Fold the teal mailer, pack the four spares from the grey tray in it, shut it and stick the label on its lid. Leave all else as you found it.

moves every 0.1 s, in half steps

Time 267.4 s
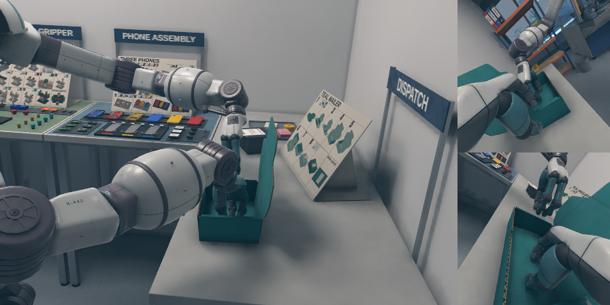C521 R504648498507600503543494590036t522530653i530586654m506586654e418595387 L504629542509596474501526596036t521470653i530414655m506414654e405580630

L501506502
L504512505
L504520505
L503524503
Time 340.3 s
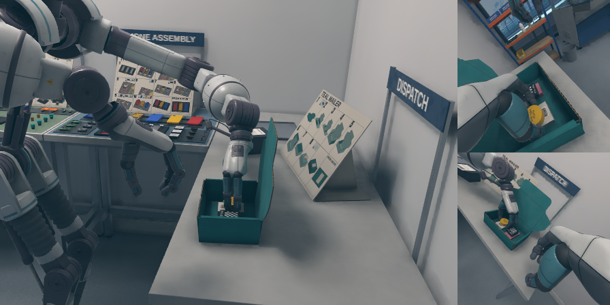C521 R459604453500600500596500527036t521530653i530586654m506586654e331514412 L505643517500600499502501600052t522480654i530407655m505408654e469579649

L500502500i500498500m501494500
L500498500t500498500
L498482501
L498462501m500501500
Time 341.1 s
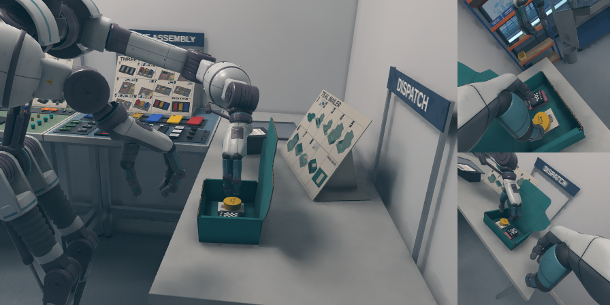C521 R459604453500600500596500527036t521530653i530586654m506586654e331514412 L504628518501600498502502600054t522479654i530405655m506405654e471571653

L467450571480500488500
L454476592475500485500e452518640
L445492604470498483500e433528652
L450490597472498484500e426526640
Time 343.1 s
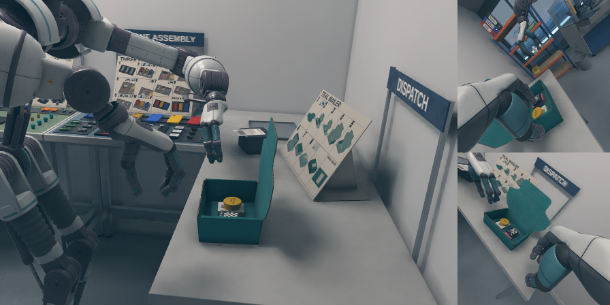C521 R459604453500600500596500527036t521530653i530586654m506586654e331514412 L491620544517595474503526596054t522479654i530405655m506405654e455576692

R501500504 L503500503 B499497500
R502500506 L504500507 B499496500
R505502509 L505500509 B498495500
R503502510 L505500509 B498495500
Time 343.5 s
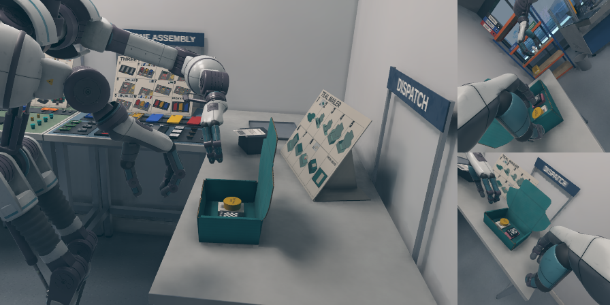C521 R459604453500600500596500527036t521530653i530586654m506586654e331515410 L492620543517595474503526596054t522479654i530405655m506405654e454575691

R504500512 L503500510 B498494500
R504498512 L506500513 B497493500
R506500513 L507500515 B497492501
R507500515 L507500515 B497492501
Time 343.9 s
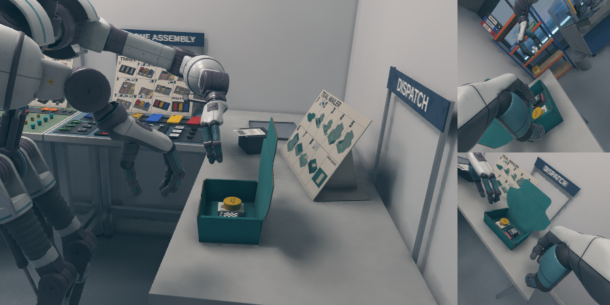C521 R459604453500600500596500527036t521530653i530586654m506586654e332517407 L491620543517595474503526596054t522479654i530405655m506405654e452575690

R508500516 L508500516 B497491500
R508500519 L510500518 B496490500
R506500521 L508500519 B496490500
R506502521 L508500519 B496489501
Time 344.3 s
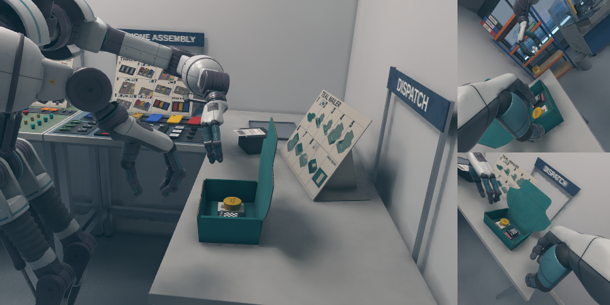C521 R459604453500600500596500527036t521530653i530586654m506586654e333519402 L492620543517595474503526596054t522479654i530405655m506405654e448575689

R509500521 L509500521 B496488501
R511500522 L511502522 B495488501
R511500522 L511502522 B495488500
R510500525 L510500525500502500500 B495487500
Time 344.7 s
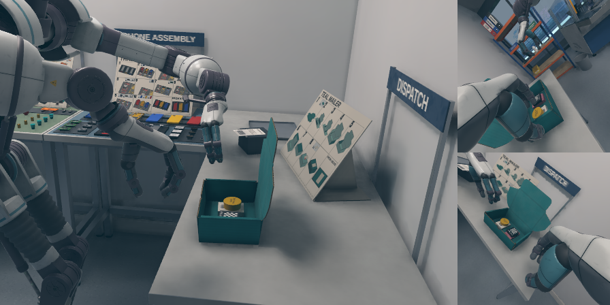C521 R459604453500600500596500527036t521530653i530586654m506586654e335522396 L492620543517595474503526596054t522479654i530405655m506405654e444574687

R510500528 L511500527e493490516 B495486500
R509502526 L511500527 B495486501
R511500527 L510500525 B494486501
R513500528500502500500 L511500527 B494485500
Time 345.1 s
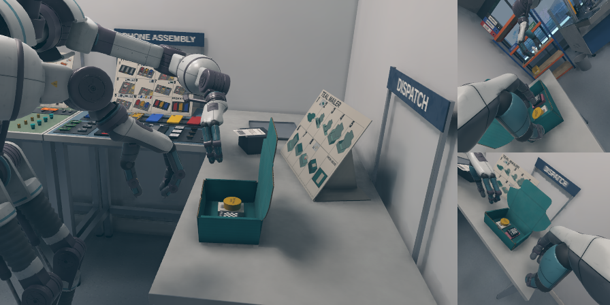C521 R459605453500600500596500528036t521530653i530586654m506586654e337526389 L491620543517595473504526596054t522479654i530405655m506405654e439573685

R513498528 L513500528 B494485500
R513498528 L513498528 B494484500
R511502530 L514502530 B494484501
R511502530 L514502530 B494484501
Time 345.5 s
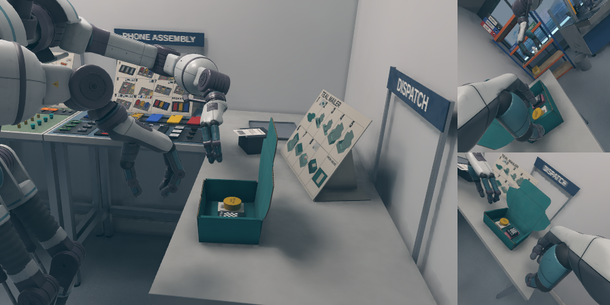C521 R459604453500600500596500527036t521530653i530586654m506586654e339531382 L491620543517595473504526596054t522479654i530405655m506405654e433573682

R512500531 L514502530 B494484501
R514498533 L512500531 B494484500
R512500531 L514500530e489492514 B494484500
R511500530 L514498530e490490513 B494483501
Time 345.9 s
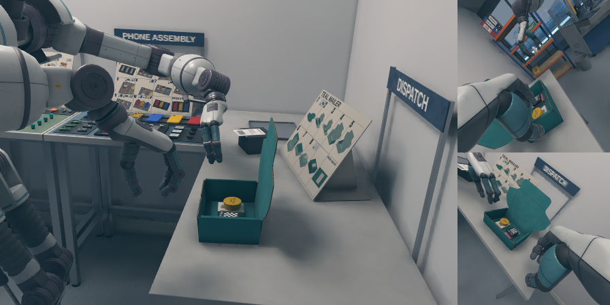C521 R459604453500600500596500527036t521530653i530586654m506586654e343537375 L491620543517595473504526596054t522479654i530405655m506405654e428572678

R514500530 L515498531e490494513 B494483501
R514502530 L512502531e490498513 B494483501
R512500531 L514502530 B494484500
R512498531 L515500531 B494484500
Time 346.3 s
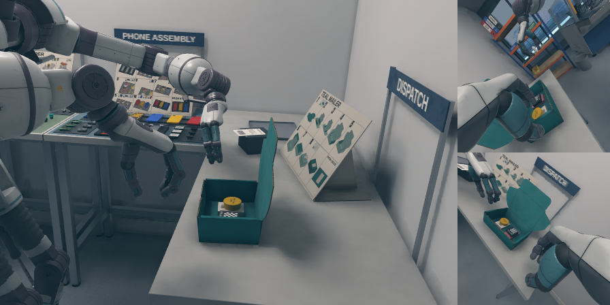C521 R459604452500600500596500527036t521530653i530586654m506586654e347543369 L491620543517595474503526596054t522479654i530405655m506405654e422571674

R512500531 L512500531 B494484500
R512500531 L512500531 B494484501
R511500530 L513500528500502500500 B494484501
R512500531 L513500528 B494484501
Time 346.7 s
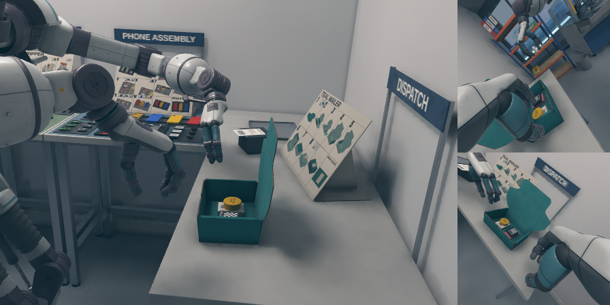C521 R459604452500600500596500527036t521530653i530586654m506586654e352549364 L492620543517595473503526596054t522479654i530405655m506405654e417571670

R514500530 L514500530 B494484500
R513500528e533518509 L514500530 B494485500
R510500528500502500500 L511500527 B494486501
R510500528 L511500527 B494486501
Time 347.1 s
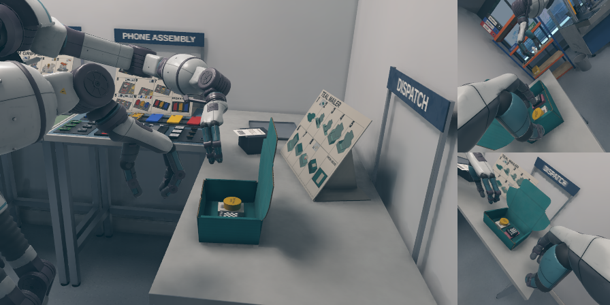C521 R459604452500600500596500527036t521530653i530586654m506586654e356553359 L492620543517595473504526596054t522479654i530405655m506405654e412571665

R510500528 L511500527e495492507 B495486500
R512500524 L512500524 B495486500
R512502524 L513500523 B495487501
R509502524 L511504522 B495487501
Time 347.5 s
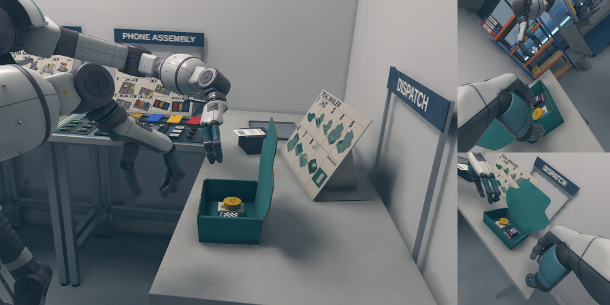C521 R459605452500600500596500527036t521530653i530586654m506586654e360558356 L492620543517595473504526596054t522479654i530405655m506405654e408571661

R509498524 L509500524 B496488500
R509498521 L509498524 B496489500
R509502521 L509500521 B496489500
R508500519 L508502519 B496490501
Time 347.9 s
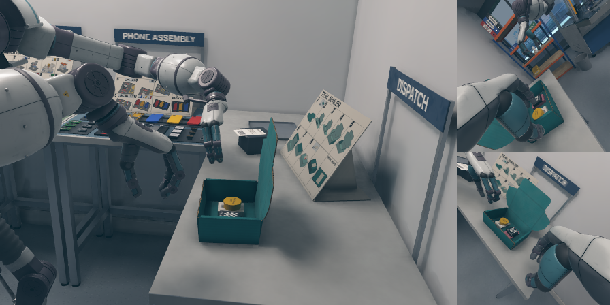C521 R459604452500600500596500527036t521530653i530586654m506586654e364561353 L492620543517595473504526596054t522479654i530405655m506405654e405571657

R507500518 L508500516 B496490501
R505500516 L508500516 B497491500
R505500516 L507500515 B497492500
R507500515 L506500513 B497493500
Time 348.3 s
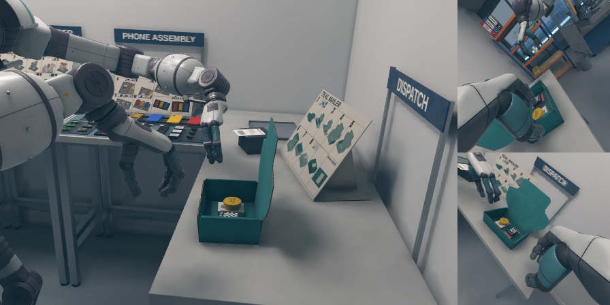C521 R459604452500600500596500527036t521530653i530586654m506586654e366564351 L492620542517595473504526596054t522479654i530405655m506405654e402571654

R506500513 L506500513 B497493500
R504500512 L504500512 B498494500
R503500510 L503500510 B498495500
R505500509 L505500509 B498496500
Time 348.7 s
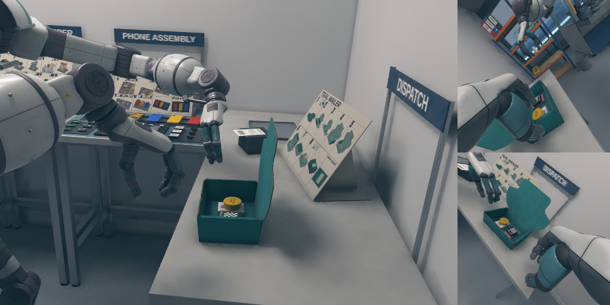C521 R459604452500600500596500527036t521530653i530586654m506586654e368565350 L491620542517595473504526596054t522479654i530405655m506405654e400571652

R504500507 L504500507 B499496500
R502500506 L502500506e501492502 B499497501
B499498501
R500500503 L501500502
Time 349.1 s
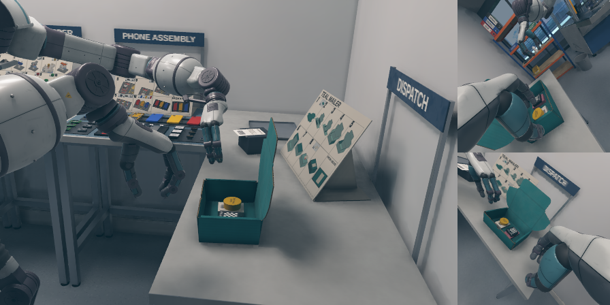C521 R459604452500600500596500527036t521530653i530586654m506586654e369566350 L492620543517595474503526596054t522479654i530405655m506405654e400570651

R500500503
hold
L501500502
hold
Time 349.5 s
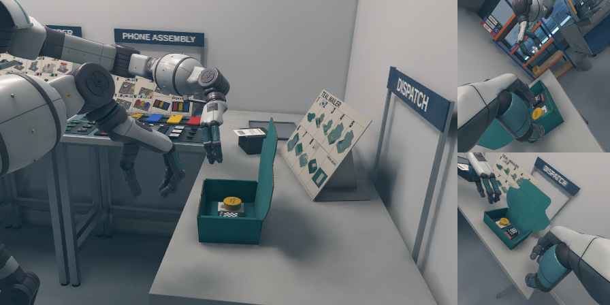C521 R459604452500600500596500527036t521530653i530586654m506586654e369566350 L491620543517595473503526596054t522479654i530405655m506405654e400570651

hold
hold
R526480523502506490500t500498500i500502500m500502500 L502508496t499496499i500504500m499503500
R552460548502512480500 L506514492t499495499i500505500m499505500
R563454562502514477500 L511520491t500495500i500506500
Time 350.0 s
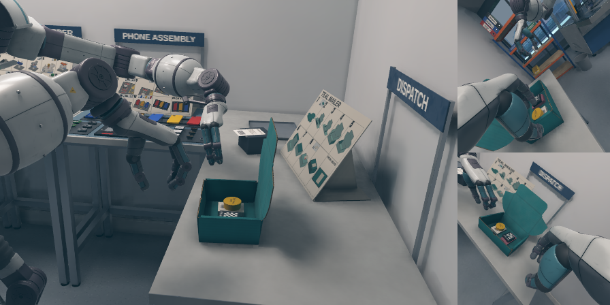C521 R464600457507600501597493523038t521528653i530587654m506588654e375569354 L492621542517595474503526596048t521476653i530408655m506408654e400571650

R564454566503512475500 L514518491t500496500i500506500m500505500
R561452566503512475500 L510516490t500497500i500504500m500504500
R559448563503514475500e575522560 L507512487m500501500
R559448563503514475500e572516563 L508514488t501491499i500506499m500502500
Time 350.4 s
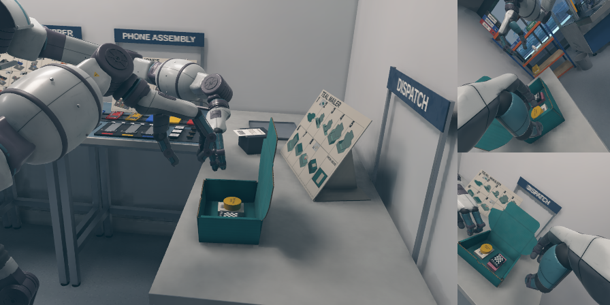C521 R477591469522598502596478515039t521528653i530588654m506588654e391575366 L494624540517595473503526596039t521472653i530414655m505413654e402573648

R560450564503514475500e570516567 L510516490t500498500i500500499
R563452565503512475500 L505510493t500497500i500502500
R563454565503512475500 L500506497t499503500i500497500
R565458563502512477500
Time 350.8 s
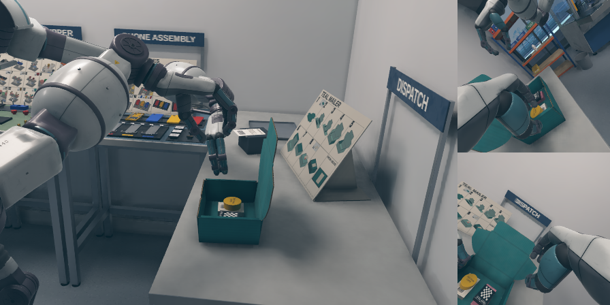C521 R493579484541591501591459504040t521528653i530588654m506588654e405578380 L495627538517595474503526596033t522468653i530416654m506414654e403574646

R567466564502510480500e561504574 Lt500502500i500498500
R571478566501508486500e558500574
R574488566500504490500e552500576
R579498565501502494500e546500576
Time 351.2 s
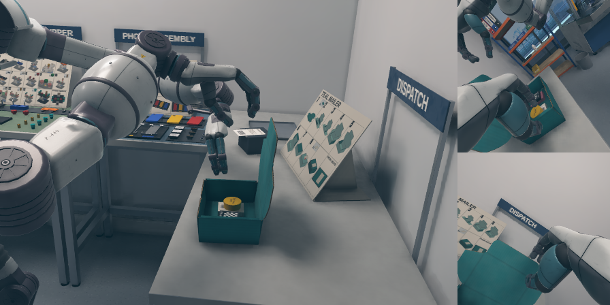C521 R508573497549587499587451498040t521528653i530588654m506588654e418578397 L495627538517595474503526596036t521470653i530414654m506414654e403574646

R576506559e540498568
R549506538500500497500
hold
hold
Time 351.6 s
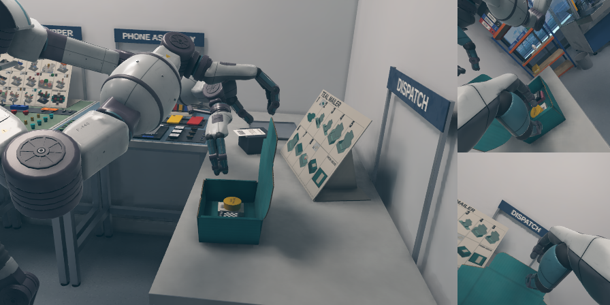C521 R519574506550587498587450498040t521528653i530588654m506588654e424578406 L496627538517595473503526596036t522470653i530414654m506414654e403574646

hold
hold
hold
R504502502 L501502502
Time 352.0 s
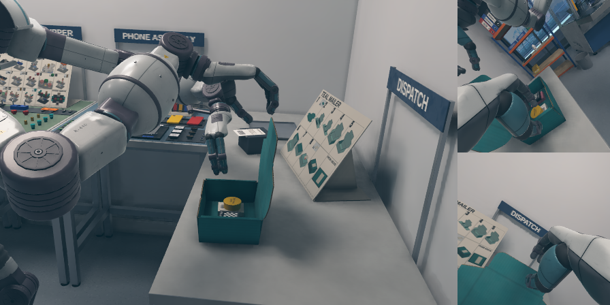C521 R519574505551586499586449498040t521528653i530588654m506588654e423578406 L495627538517595474503526596036t522470653i530414654m506414654e403574646

R504502502 L503502500
hold
hold
hold
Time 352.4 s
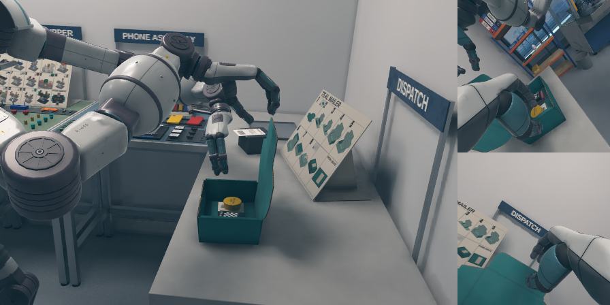C521 R519574506551586499586449498040t521528653i530588654m506588654e424578406 L496627538517595474503526596036t522470653i530414654m506414654e404574646

hold
R511516501 L502518496
R523532499 L504534492
R530542499 L507544489
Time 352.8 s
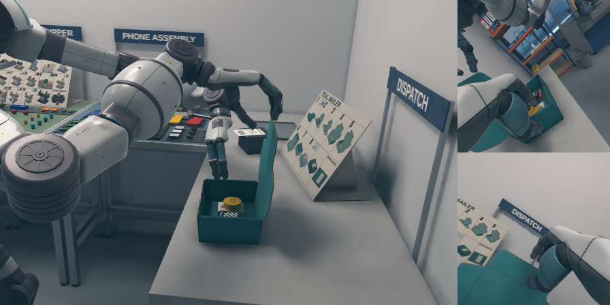C521 R522579506550586499586450498040t521528653i530588654m506588654e423580407 L496632537517595474503526596036t522470653i530414654m506414654e404576645

R530536499 L510540490e509514485
R527534499 L508540488e509512485
R523532499 L505538491
R514522499 L501524494
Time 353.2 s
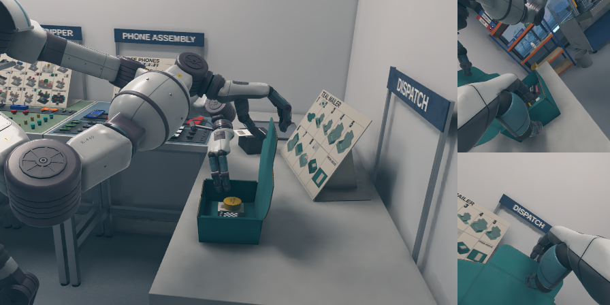C521 R528586505550586499586450498040t521528653i530588654m506588654e423583408 L497640535517595473503526596036t522470653i530414654m506414654e405580642

L502508499
hold
hold
hold
hold
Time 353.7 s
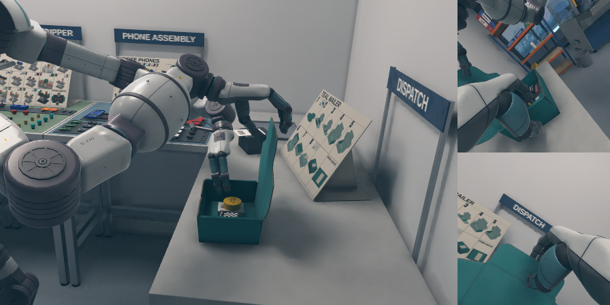C521 R528586505551586499586449498040t521528653i530588654m506588654e422583408 L498640535517595474503526596036t522470653i530414654m506414654e405580641

hold
R500498500 L499498498
hold
hold
hold
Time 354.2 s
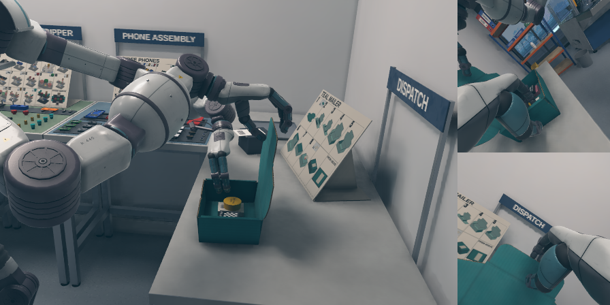C521 R528586505551586499586449498040t521528653i530588654m506588654e422583408 L497640534517595474503526596036t522470653i530414654m506414654e405580641

Rt500503500i500499500m500499500 Lt500499500m500501500
Rt500506500i500496500m500495500 Lt500496500i500504500m500505500
hold
Rt500505500i500496500m500495500 Lt500496500i500504500m500505500
Rt500504500i500496500m500495500 Lt500497500i500504500m500505500
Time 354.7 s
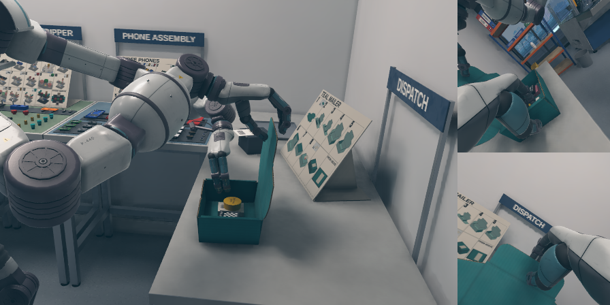C521 R528586505551586499586449498029t521534653i530584654m506583654e422583408 L498640534517595474503526596027t522466653i530418654m506419654e405580641

Rt500504500i500496500m500495500 Lt500497500i500504500m500505500
Rt500504500i500496500m500495500 Lt500497500i500504500m500505500
Rt500504500i500496500m500495500 Lt500497500i500504500m500505500
Rt500504500i500496500m500495500 Lt499497500i500504500m500505500
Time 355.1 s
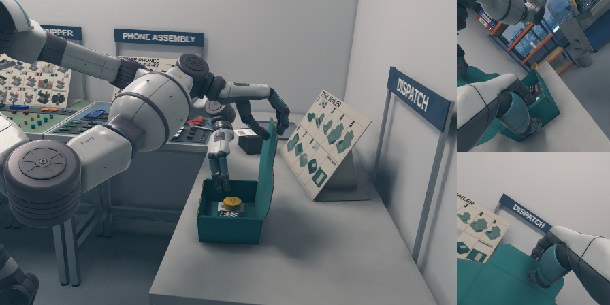C521 R528586505551586499586449498018t522539653i530578654m506577654e422583408 L498640534517595474503526596018t522463653i530423654m506426654e405580641

Rt500504500i500496500m500495500 Lt499497500i500504500m500505500
Rt500504500i500496500m500495500 Lt500496500i500504500m500505500
Rt500505500i500496500m500495500 Lt500496500i500504500m501500500
Rt500505500i500496500m500495500 Lt500496500i500504500
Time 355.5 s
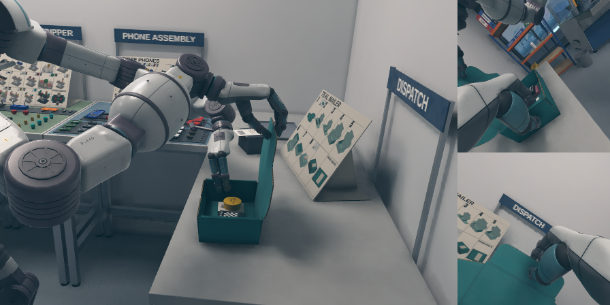C521 R528586505551586499586449498008t522544653i530573654m506570655e422583408 L497640534517595474503526596010t521459653i530428654m506429655e405580641

Rt500502500i500495500m500499500 Lt500501500i500504500m500499499
Rt500499499i500495500 Li500505500
Rt500503499i500499500m500498499 Lt501491498i500505498m500504499
Rt501513497i500495498m500495498 Lt502480494i499511495m500507498
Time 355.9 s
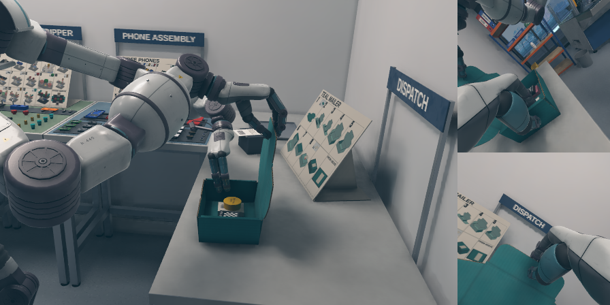C521 R528586505551586499586449498005t522544653i530570655m506569655e422583408 L497640534517595474503526596008t521458653i530431655m506429654e405580641

Rt502523492i499489495m501492496 Lt503473490i499515492m500509496
Rt503528489i499484493m501490495
L500500500i500516493m501509496
R500498497500500497500t503525490m500490496 Lt503476491
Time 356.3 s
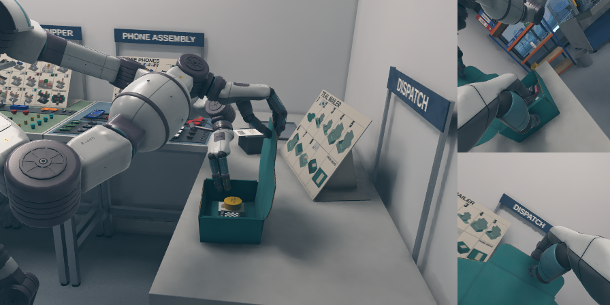C521 R528586505550586499586450498000t522548653i530568654m506569654e423583409 L498640534517595474503526596004t521455652i529431654m505430654e405580641

R499500498
R493506498499500493500i500486494e492504491
R486510499499500486500e486512486
R482512500501500479500e479524484
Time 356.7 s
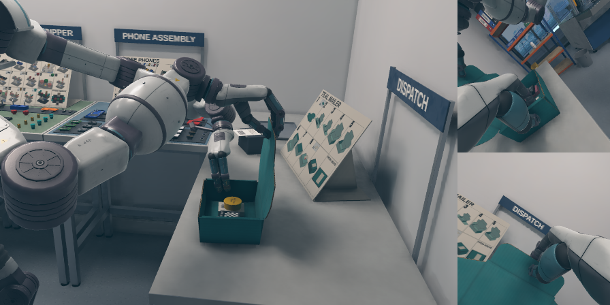C521 R527586505554584499584446498000t522548653i530568654m505568655e421584407 L498640534517595474503526596004t522455652i531431654m506430654e405580641

R482516500501500476500
R483518498500500474500
R483520498499500473500m502489495
R483522498498500476500
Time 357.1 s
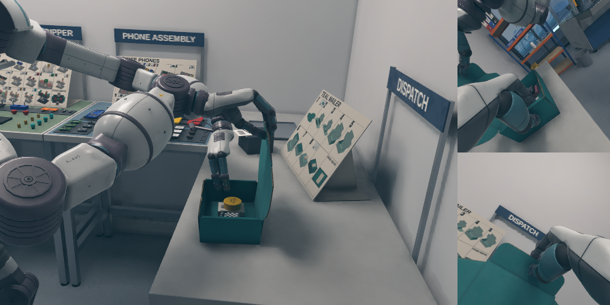C521 R524587505567574499574433498000t522550652i531569654m505569655e416590404 L497640534517595474503526596004t522455652i531431654m506430654e405580641

R483522498499500477500
R484524500501502479500t502522491i498484493m500488493e478528492
R483526501499502477500
R477532501498500476500
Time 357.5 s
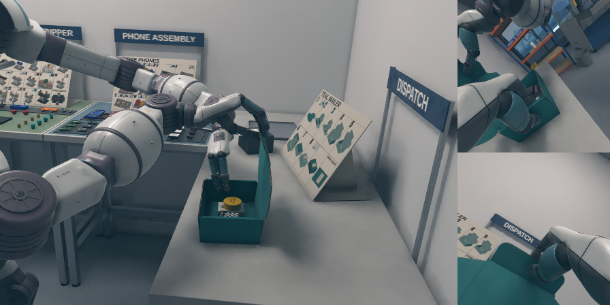C521 R519589505580560499560420498000t522551652i530570654m506570655e411596402 L497640534517595474503526596004t522455652i531431654m506430654e405580641

R473540501498500476500
R477544501499500480500t502519492m501487494
R484544500500500487500
R492548499500502487500e481524502
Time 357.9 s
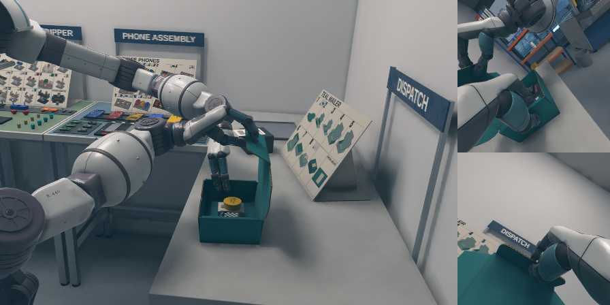C521 R514594506588547499547412499000t522551652i530568653m505569654e405603401 L497640534517595474503526596004t522455652i531431654m506430654e405580641

R494548499499502483500 Lm500510495
R498544501499500480500t502522491i500486495
R502534499500500484500
R503508500502500506500
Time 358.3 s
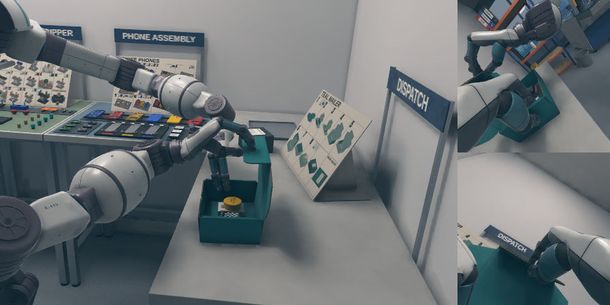C521 R513599506594535498535406500000t522549653i530567653m505569654e402608402 L497640534517595474503526596004t521455652i531431654m505430654e405580641

R506484501501500527500
R510466500502500534500e525466493
R511464501501500530500
R508474501500500518500
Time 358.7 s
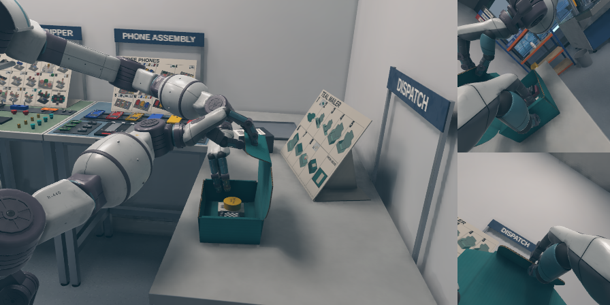C521 R515594506587550498550413499000t522549653i530566653m505567654e406602402 L497640534517595474503526596004t522455652i531431654m505430654e405580641

hold
hold
hold
Rt501517494i499491497m501493497 Lt502483495i499511496m501507497
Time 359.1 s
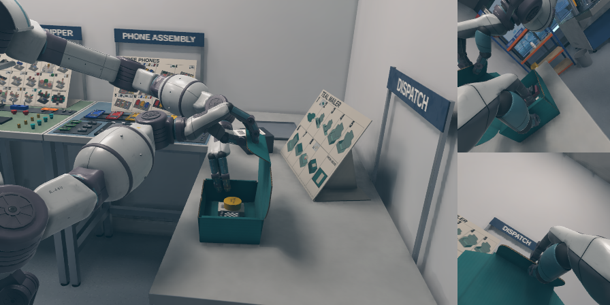C521 R515593506585553498553415499000t522549653i530567653m505567654e407601402 L498640534517595474503526597004t522455652i531431654m505430654e405580641

Rt500505498i500498499m500498499 Lt500495499i500503499m500502499
Rt500499500i500500499m500500499 Lt500501500i500499500m500499500
Ri500501500m500501500
Rt500499500 Li500499500m500499500
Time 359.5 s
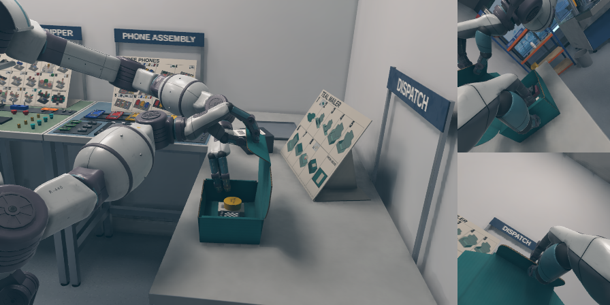C521 R515593506585553498553415499001t522547653i530568653m505569654e407601402 L498640534517595474503526596008t521457653i531429654m505428654e405580641

Ri500501500m500501500 Lt500500499
Rt500497500i500503500m500503500 Lt500502499i500497499m500497499
Rt500493500i500508500m500509499 Lt500507500i500492500m500492500
Rt500489500i500514500m500511499 Lt500511500i500489500m500489500
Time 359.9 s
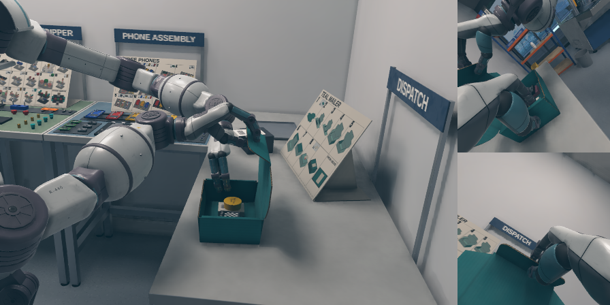C521 R515593506585553498553415499009t522544653i530573654m505573654e407601402 L498640534517595474503526596015t521460652i531425654m505424654e405580641

Rt500488500i499517500m500514500 Lt500512501i499488501m500488501
Rt500488501i499515501m500511501 Li499491500
Rt500490501i500507501 Lm501495500
Rt500494500i500500501 Li500498500
